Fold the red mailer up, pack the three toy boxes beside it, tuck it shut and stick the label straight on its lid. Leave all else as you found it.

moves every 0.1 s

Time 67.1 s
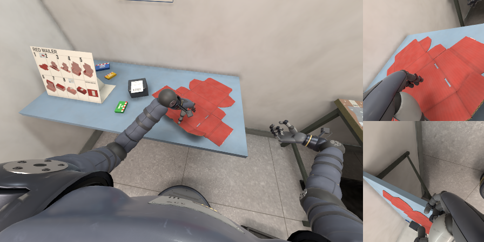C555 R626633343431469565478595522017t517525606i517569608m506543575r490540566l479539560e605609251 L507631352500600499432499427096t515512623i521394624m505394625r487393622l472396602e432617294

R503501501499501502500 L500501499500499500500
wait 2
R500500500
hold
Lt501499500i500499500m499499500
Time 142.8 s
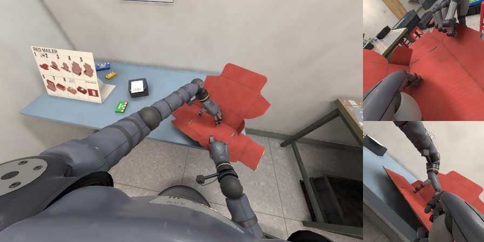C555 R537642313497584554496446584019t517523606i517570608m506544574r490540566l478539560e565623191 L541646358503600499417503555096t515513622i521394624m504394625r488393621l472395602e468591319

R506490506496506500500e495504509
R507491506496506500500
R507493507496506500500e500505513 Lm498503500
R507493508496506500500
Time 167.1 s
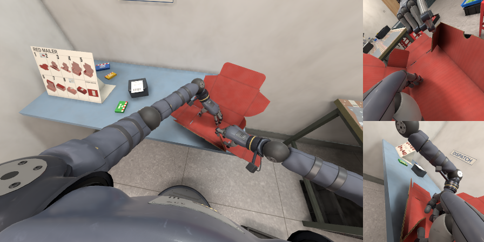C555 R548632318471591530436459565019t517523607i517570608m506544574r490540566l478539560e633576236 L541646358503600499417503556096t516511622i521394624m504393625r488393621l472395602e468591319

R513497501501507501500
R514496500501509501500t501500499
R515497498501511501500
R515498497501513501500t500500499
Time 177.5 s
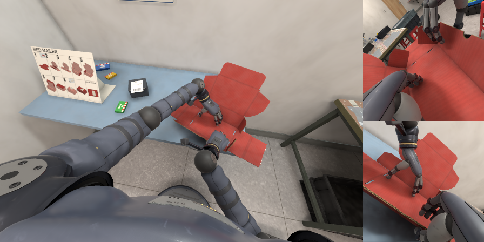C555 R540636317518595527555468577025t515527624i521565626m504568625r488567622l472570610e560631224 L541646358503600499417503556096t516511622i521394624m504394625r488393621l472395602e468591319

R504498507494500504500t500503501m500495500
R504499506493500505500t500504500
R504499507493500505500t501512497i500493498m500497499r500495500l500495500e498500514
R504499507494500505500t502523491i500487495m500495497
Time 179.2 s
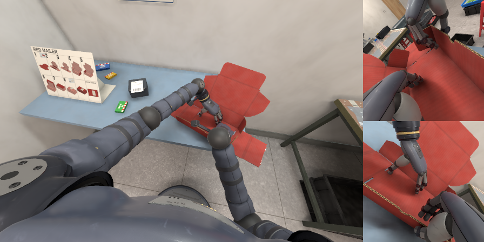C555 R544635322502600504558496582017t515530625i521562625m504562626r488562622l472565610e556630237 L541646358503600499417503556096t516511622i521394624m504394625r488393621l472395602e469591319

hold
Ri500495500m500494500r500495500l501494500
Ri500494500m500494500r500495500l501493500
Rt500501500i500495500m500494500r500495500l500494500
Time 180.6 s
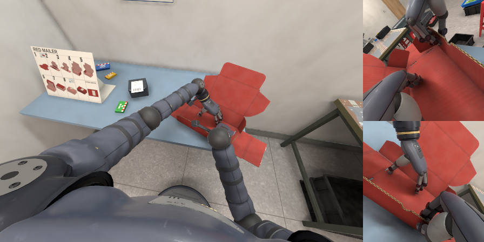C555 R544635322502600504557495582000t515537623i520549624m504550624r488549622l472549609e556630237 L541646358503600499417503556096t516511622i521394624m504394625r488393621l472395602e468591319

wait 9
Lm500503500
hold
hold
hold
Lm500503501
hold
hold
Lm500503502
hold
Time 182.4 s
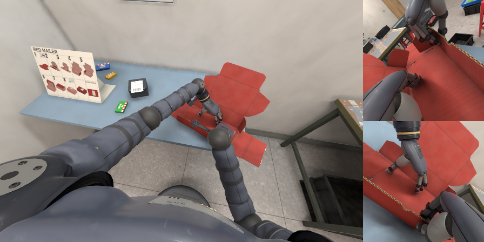C555 R544635322502600504557495582000t515537623i520549624m504550624r488549622l472549609e556630237 L541646358503600499417502556096t516511622i521394624m504393625r488393621l472395602e468591319

hold
hold
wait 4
L497505499
L496499499
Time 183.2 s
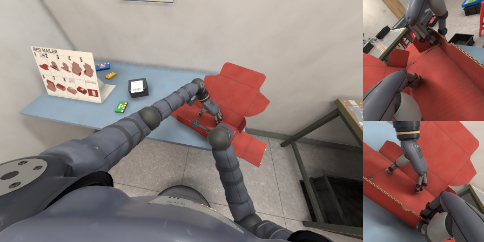C555 R544635322502600504557496582000t515537623i520549624m504550624r488549622l472549609e556630237 L541646358503600499417503556096t516510622i521394624m503393626r488393621l472395602e468591319

L497491499m501503501
L498481499t501500500
L498476499t498503500m500499499
L496476498t497503500m500498499
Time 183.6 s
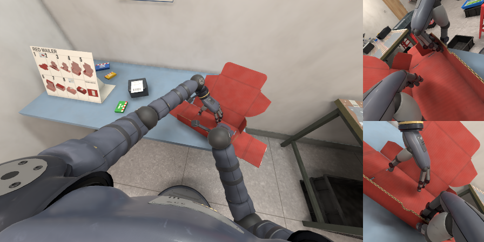C555 R544635322502600504557496582000t515537623i520549624m504550624r488549622l472549609e556630237 L540639357503600498417503555096t518510623i521394624m504396626r488393621l472395602e465591319

R500501500 L496479498500497500500
L496481498500494499500
L494481497499491499500m500499500
L492480497499489498500
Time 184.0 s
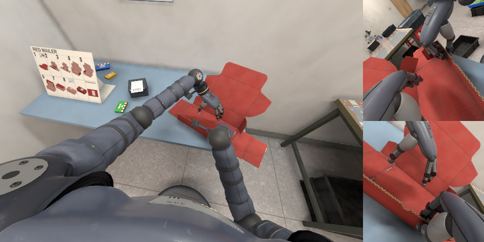C555 R544635322502600504557496582000t515537623i520549624m504549624r488549622l472549609e556630237 L538630356504600498413504548096t515512623i521394624m504394626r488393621l472395602e459593320

R500500501 L490481498499489498500
R501500502499499500500 L489483499498489498500
R501500502499498500500 L488483500499489498500
R502500502500497500500 L487485499499489499500
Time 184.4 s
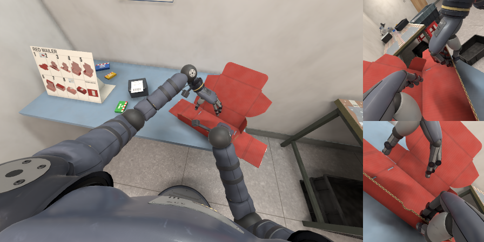C555 R544635322502600503556496583000t516537623i520550624m504549624r488548621l472549609e556630237 L533622355507600498406507533096t515512623i521394624m504394626r488393621l472395602e450596318

R501500502500496500500 L486488499499488499500
R501500503500496500500t503531485i499483491r500496498 L486491500499488498500
R502500503500496500500 L487495501499489498500
R502500503500497500500 L488497502499489498500
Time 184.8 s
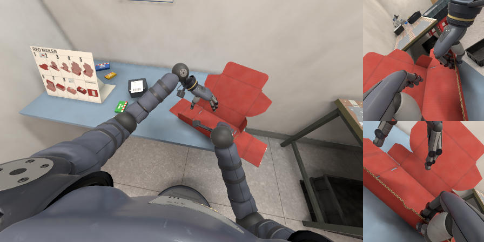C555 R544635324502600503551496586000t516537623i520550624m504549624r488547621l472549609e558630238 L527618355510599498402510516096t515512623i521394624m504394626r488393621l472395602e442598316

R502500503500497500500 L488498503500489499500
R501500503500496500500 L487498504500489499500
R501500503500496500500e510499503 L487498504500489498500
R501500503500496500500e514498504 L487498504501488498500
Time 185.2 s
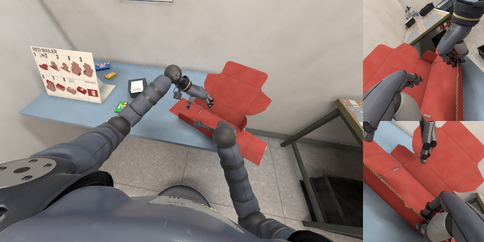C555 R545635325502600504546496588000t516538623i521550624m504549624r488546620l472549609e561629238 L522617357512599500401512500096t515512623i521394624m504394626r488393621l472395602e436601313

R501501503500496500500e516498505 L487498505501488499500
R501501503500496500500t502530485i499481490 L486499507500489499500
R502500503500496500500e514497505 L486499508500489499500
R501500503499496500500e516496505 L485499508500489499500
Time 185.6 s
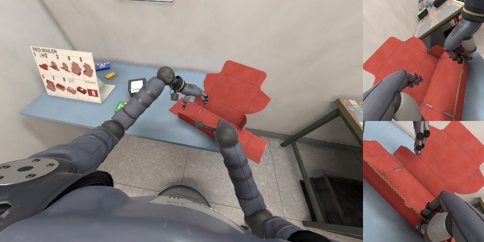C555 R545635326502600504541496591000t516538623i520551624m504548623r488546620l472549609e567629240 L516616360514599503403514482096t515512623i521394624m504394626r488393621l472395602e430603311

R501500503500495500500e516496505 L485500508501489498500
R501501503500496501500i499480489r500499500e514497504 L485500509501489498500e485502494
R501501503500496501500e514497505 L484501510500488499500
R501500503500496500500 L484500512500488499500
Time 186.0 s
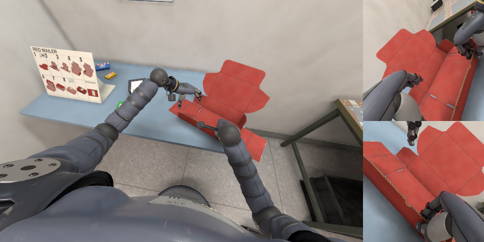C555 R546635328501600504536496593000t517538623i521551624m504548623r488545620l472549609e573627242 L510616364515599506407517466096t515512623i521394624m504394626r488393621l472395602e424604308

R501501503500496500500t500530485i498481490r501498499e510496503 L484500512501489498500
R501501503499496500500 L484499512501489499500
R501501503499496500500 L485500510500489499500
R501501503500496500500 L486500510500490499500
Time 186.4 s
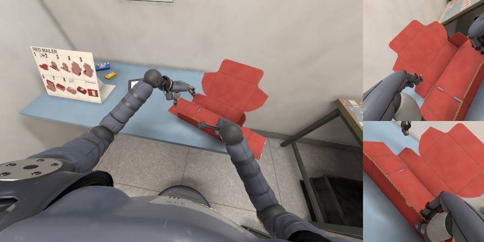C555 R546635329501600504531496595000t517538623i521551625m504547623r489544620l472549609e576626244 L503616369516598509415519451096t515512623i521394624m504394626r488393621l472395602e420605305

R500501503500496500500 L488501509501492499500
R500501502 L491500507501495499500
L496500503500497500500
Rt499530485i498480489m500496497 L499500501
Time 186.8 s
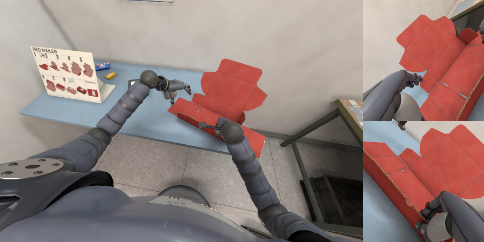C555 R546635329501600504528496596000t517538623i521551625m504547623r489543619l472549609e577626244 L499616371517598511419520444096t515512623i521394624m504394626r488393621l472395602e418605304

L501500500500500500500
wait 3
R500502500
R500503500
R500504500
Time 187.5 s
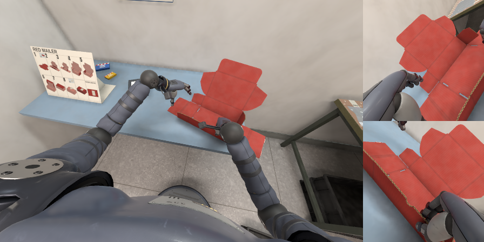C555 R546635330501600504527496596000t517538623i521551624m504547623r489543619l472549609e577626244 L499616371517598511419520444096t515512623i521394624m504394626r488393621l472395602e418605304

hold
R501505500t498530486i498479489m501496499
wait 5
Lm500502500
Li498500500m500519498r500510502l500503502
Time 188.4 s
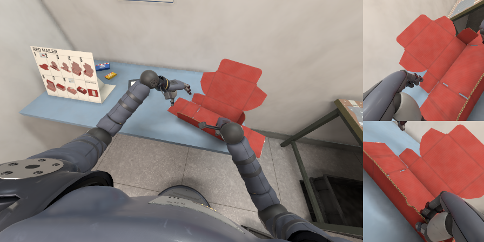C555 R546635330501600504528496596000t517538624i521551625m505547623r489543619l472549609e577626244 L499616372517598512419520444096t515512623i521394624m504394626r488393621l472395602e418605304

Rt497530485m500497498 Li496500500m500549483r500538496l502525507
Li495500500m502557459r502562471l506554497
Li496501500m502540453r502554447l507562469
Lm502516467r502528451l504540455
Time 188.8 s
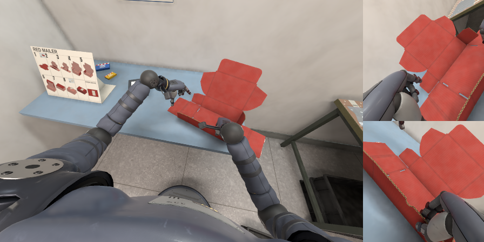C555 R546635330501600504528496596000t517538623i521551625m504547623r489543619l472549609e577626244 L499616372517598512420520444073t515512623i516395624m506453589r489455595l477449599e418605304

Lr501505472l501512464
L500501501m500501496l500500485
Lm500500498l501500496
Lr500500499l501500498
Rt496530485r500499499 Ll501500498
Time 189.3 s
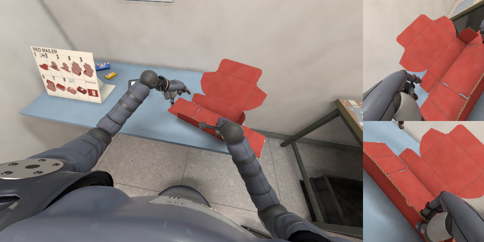C555 R546635330501600504528496596000t517538623i521551625m504547623r489543619l472549609e577626244 L499616372517598512419520444071t515512623i515395624m506456575r490460566l479462562e418605304

Ll501500498
Ll501500498
hold
hold
Ll500499499
hold
hold
hold
Rt495529485i497478488m500498499
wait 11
Rt494529485i497477487 Lt500490501i500504501
Lt500484501i500512502
Lt500483496i500512501
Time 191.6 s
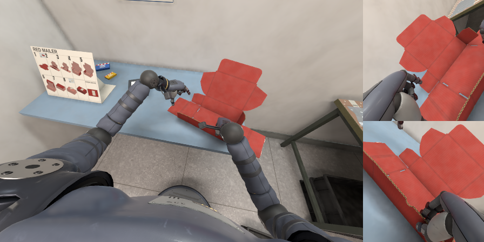C555 R546635330501600504528496596000t516537623i521551625m504548623r489543619l472549609e577626244 L499616372517598512419520444060t515503624i515400625m506456575r490460566l479461560e418605304

Lt500486489i500513496
Lt501487484i500510490
Lt501490487i501513483
Lt501488492i501510486
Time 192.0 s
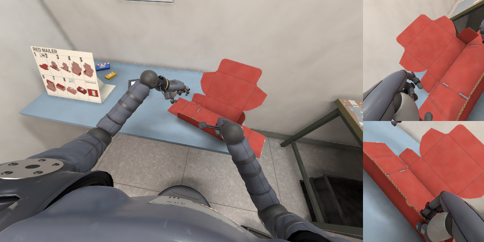C555 R546635330501600504528496596000t516537623i521551625m504548623r489543619l472549609e577626244 L499616372517598512419520444033t516485609i516418616m506456575r490460566l479461560e418605304

Lt500496497i501510492
Lt500494499i500503498
Lt500498500i500505500
hold
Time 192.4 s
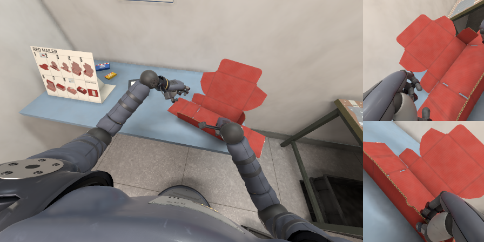C555 R546635330501600504528496596000t516537623i521551625m504548623r489543619l472549609e577626244 L499616372517598512419520444022t516478607i517426608m506456575r490460566l479461560e418605304

Lt500499500
Lt500501499i500502499m500500499
Lt500496498i501507497m500500497r500500497l500500498
L501500502t500500499i500502499m500500499r500500499l500500499
Rt493529486m501498500r500498499 L502500505499502500500t501495499i501505499m500500499r500500498l500500498
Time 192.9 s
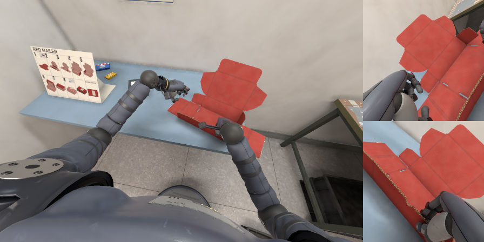C555 R546635330501600504528496596000t516537623i521551625m504548623r489543619l472549609e577626244 L499616372517598512420520444016t516476605i517433606m506456573r490460565l479461559e418605304

L503501510499504500500t500501501i499496501m500500502r500500502l500500501
L504502515498505500500t500501501
L505503519498507499500i499496501
Rt493530485m500499499r501498499 L506505522498508499500
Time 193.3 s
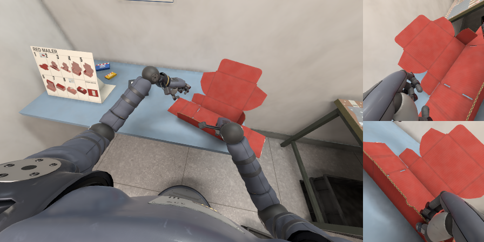C555 R546635330501600504528496596000t516537624i521551624m505548624r488543619l472549609e577626244 L500617377518598508416519450018t517476606i517430607m506456574r490460566l478461559e422602308

L506506523498508500500
L506506522497509500500
L506507521497509500500
L506508521498509500500
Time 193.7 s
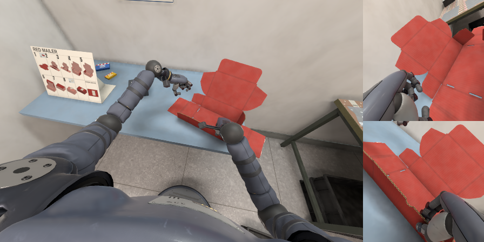C555 R546635330501600504528496596000t516537624i521551624m505548624r489542619l472549609e577626244 L503619386519598501410518461018t517476606i517429607m506456574r490460566l478461560e430597315

L506508520498509500500
L506509519497508499500
L505510518497508499500
L505510518498509500500
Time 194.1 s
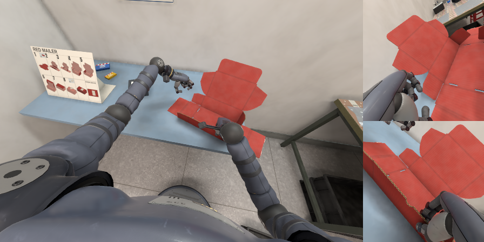C555 R546635330501600504528496596000t516537624i521551624m505548624r489542619l472549609e577626244 L505623394520598495406518472018t517476606i517429607m506456574r490460566l478461560e440590322

Ri498476486r500499500 L505510517498509500500
L505511515498508500500
L504509512498506500500
Rt494529485r501498499 L502505506
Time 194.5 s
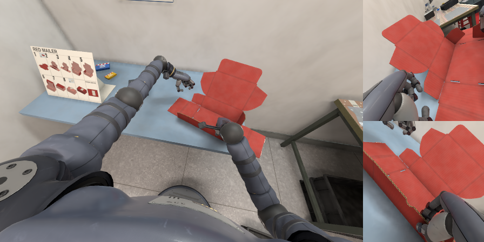C555 R546635330501600504528496596000t515537623i520551624m505548624r488543619l472549609e577626244 L507627400520597489403518483018t517476606i517429607m506456574r490460566l478461560e456574329

L501503501500501501500
hold
hold
Ri499476486r500499499 L500501501
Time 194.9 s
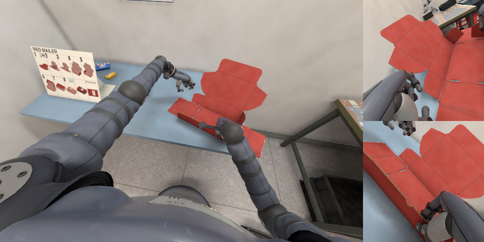C555 R546635330501600504528496596000t515537623i520551624m505548624r489543619l472549609e577626244 L507627400519598489403517484019t517476606i517429607m506456574r490460566l478461560e458571330

hold
L499500501
L497497498
L494493493
L490491487
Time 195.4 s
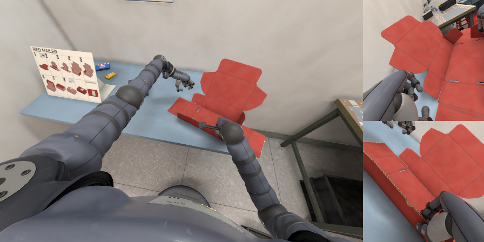C555 R546635330501600504528496596000t515537623i520551624m505548624r489543619l472549609e577626244 L506626399519598489403517484019t517476606i517429607m506456574r490460566l478461560e452577328

L488489483
L488490481
L490492480500499500500
L492496478500495500500
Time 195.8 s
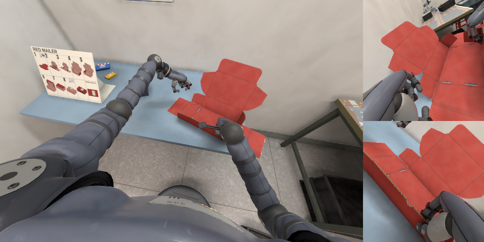C555 R546635330501600504528496596000t515537623i520551624m505548624r489543619l472549609e577626244 L501621391518598490403517483019t517476606i517429607m506456574r490460566l478461560e439588323

L494500475501490501500
L496501471502487502500
L498500469502487502500
L500501468502487501500
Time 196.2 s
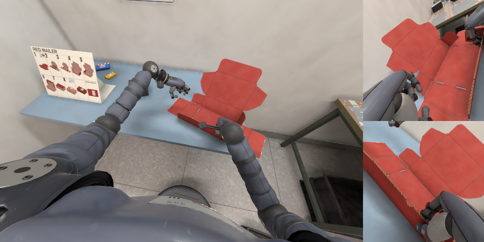C555 R546635330501600504528496596000t515537623i520551624m505548624r489543619l472549609e577626244 L499621379517598496407515467019t517476606i517429607m506456574r490460566l478461560e426599312

L501502468502487501500
L501503468502486502500
L501504470502486502500
L501505473501487502500
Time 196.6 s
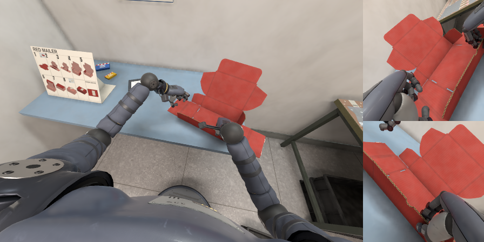C555 R546635330501600504528496596000t515537623i520551624m505548624r489543619l472549609e577626244 L498622365515599503415514449019t517476606i517429607m506456574r490460566l478461560e417606302

L502505477501487502500
R501505500 L502506481502486502500
L503507485502487502500
L503509491501490502500
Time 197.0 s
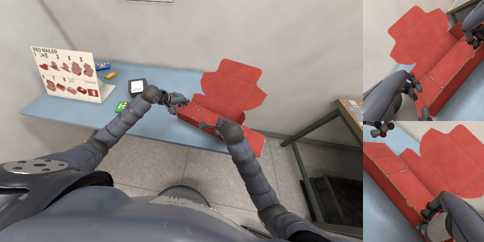C555 R546635330501600504528496596000t515537623i520551624m505548624r489543619l472549609e577626244 L499624357512599508426514434019t517476606i517429607m506456574r490460566l478461560e416611295

L503513497501493501500
L503519501
Rt495529486m500499500 L502523503500499501500
L502521504
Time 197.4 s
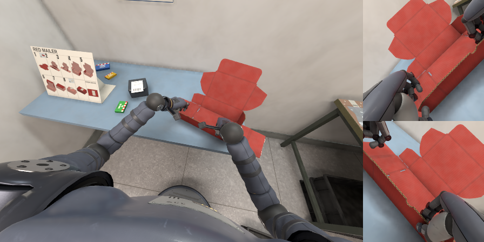C555 R546635330501600504528496596000t515537623i520550624m505548624r489543619l472549609e577626244 L500632356510599510431514429019t517476606i517429607m506456574r490460566l478461560e417614291

L502517504500500500500
L502509503
hold
hold
hold
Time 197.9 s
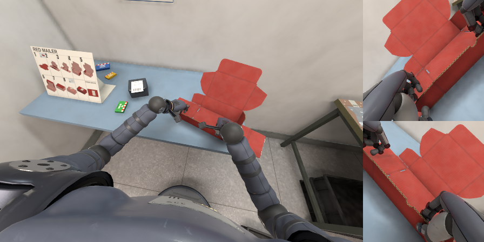C555 R546635330501600504528496596000t515537623i520550624m505548624r489543619l472549609e577626244 L500636357510599510431514429019t517476606i517429607m506456574r490460566l478461560e418615290

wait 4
R501501500
R501502500
R501502501500499500500
R500501500
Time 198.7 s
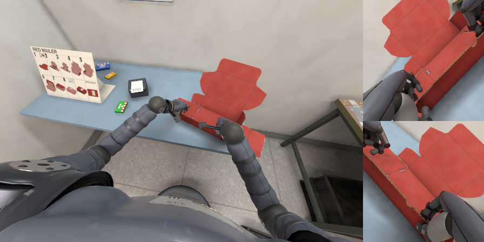C555 R546635330501600504527496596000t515537623i520550624m505548624r489543619l472549609e577626244 L500636357510599510431514429019t517476606i517429607m506456574r490460566l478461560e418615290

hold
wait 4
L499501499
L498502497
L496502494
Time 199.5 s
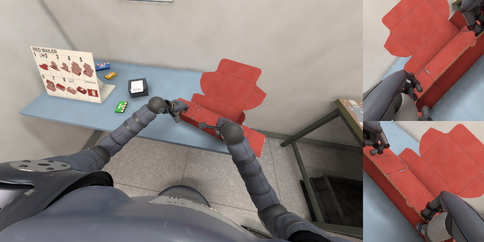C555 R546635329501600504527496596000t515537623i520550624m505548624r489543619l472549609e577626244 L500636357510599510431514429019t517476606i517429607m506456574r490460566l478461560e417615289

L495501492
L494501490500497500500
L494501489500494500500
L494501489500493500500
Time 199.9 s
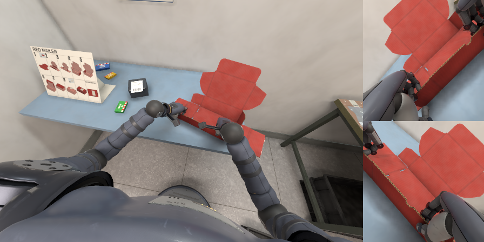C555 R546635329501600504527496596000t515537623i520550624m505548624r489543619l472549609e577626244 L497637353510599511434514426019t517476606i517429607m506456574r490460566l478461560e415616285

L495500489500494500500
L495500489500494501500
L496501489500493501500
Rt497529486m500498499r500498499 L496501488500493500500i500501500
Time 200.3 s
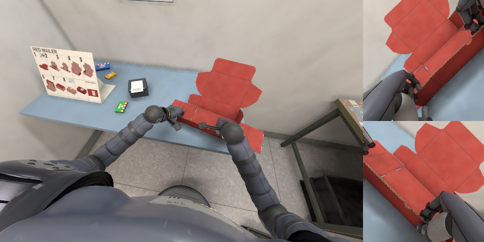C555 R546635329501600504527496596000t514537624i520550624m505549624r489544619l472549609e577626243 L495637348508599512441514420019t517476606i517429608m506456574r490460566l478461560e414618280

L496500487500493500500
L497500487500494500500
L497500487499494500500
Rt499530486r501496498 L498501488499494500500
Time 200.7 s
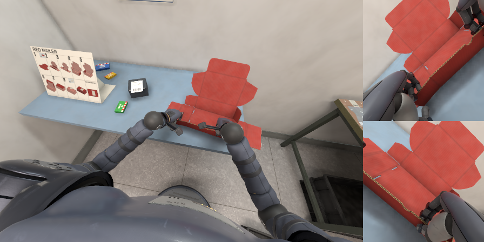C555 R546635329501600504527496596000t513536624i520548623m505549624r488545620l472549609e577626243 L494637342507599512449514415019t517476606i517429608m506456574r490460566l478461560e415621274

L498501490500494500500
Ri499480488r501495497 L499500492500495500500
L499499494500497500500i500502499
L500500496
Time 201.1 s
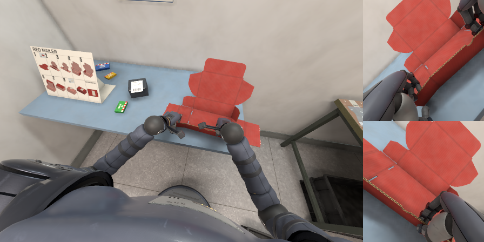C555 R546635329501600504527496596000t513536624i520548623m505549624r487546620l472549609e577626243 L493637339507599512456514412019t517476606i517429608m506456574r490460566l478461560e416622271

L500501498500499501500
Rt501531485r502493497
L500500501500500500500i500501500
hold
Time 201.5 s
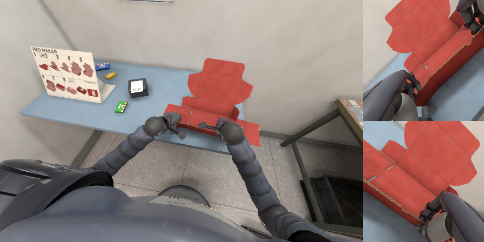C555 R546635329501600504527496596000t513536624i520548623m505549625r487546620l472549609e577626243 L493637338506599512456514411018t517476606i517430607m506456574r490460566l478461560e416622270

L500500500
hold
hold
L500500499i500501500
Rt502531485i499481489m500497498r502492496
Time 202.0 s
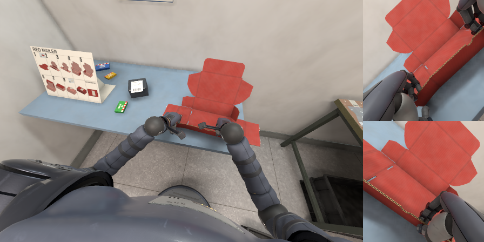C555 R546635329501600504527496596000t513535624i520548623m505549624r487546620l472549609e577626243 L493637338506599512456514411018t517476606i517430608m506456574r490460566l478461560e416622270

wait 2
R500501500
R500503500
R500505500t503532485i499482490r502492495
R500506500
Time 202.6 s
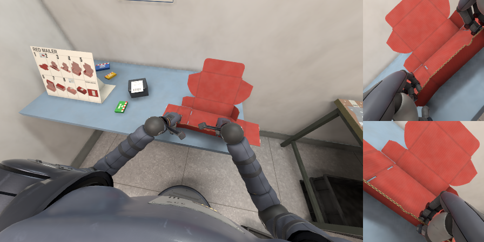C555 R546635330501600504526495596000t513535624i520547623m505548624r487546620l472549609e578626243 L493637338506599512456514411018t517476606i517430608m506456574r490460566l478461560e416622271

L500501500
Rt504532485i499483490m500498499r503491495 Li500501500
Li500501500
Li501500500
Rt504533485i499484491m500499500r504490495 Li500499500
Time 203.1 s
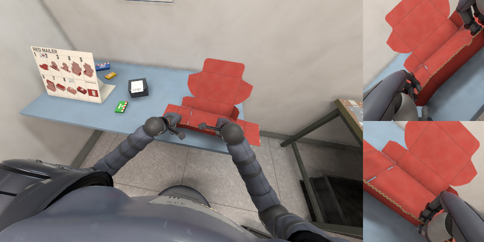C555 R546636330501600505526495596000t513535624i520547623m505548624r486546620l472549609e578626243 L493637338506599512456514411018t517476606i517430608m506456574r490460566l478461560e416622270

Li500499500
Li499500500
R500506501t504533485r500496497 Li500501500
hold
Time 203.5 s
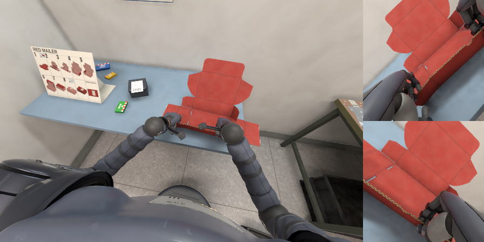C555 R546636330501600505526495596000t514535624i520547623m505548624r490545620l472549609e578626243 L493637338506599513456514411019t517476606i517429608m506456574r490460566l478461560e416622271

L501500502501501500500
L502501503502502499500
L502501505503503498500i500501499
L503500507504505497500
